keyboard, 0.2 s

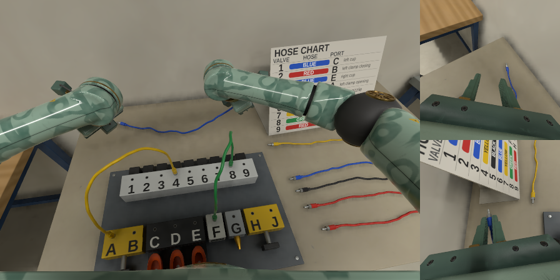R 119 434 485, 46 74 49, 41 32 -86, 11. L -318 420 371, -48 77 41, 60 -4 80, 41. Base. Head 0 53. Camera 584, 0 80 60, 100 0 0

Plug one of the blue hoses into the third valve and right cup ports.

R> a16 w3 q2 x11 B 0 -1 -1.6
